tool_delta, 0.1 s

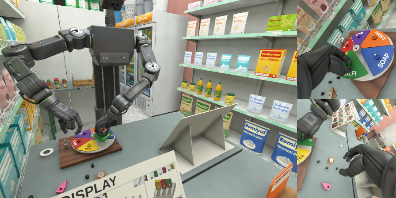R -285 310 508, 0 100 0, 100 0 2, 31, tips 12 17 105, 20 61 106, 5 61 106, -8 34 56, -18 33 50. L -225 440 703, -1 100 0, 99 1 13, 8, tips 12 -28 104, 20 -45 105, 5 -52 105, -9 -36 48, -18 -35 44. Base. Camera 540, 1 32 95, 100 -3 0

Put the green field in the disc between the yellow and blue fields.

R500500500500500500501t500500500i500500500m500500500r500499500l501500500 L501500499500500500492t500494498i499502499m500503499r500500500l500500500 B500500500
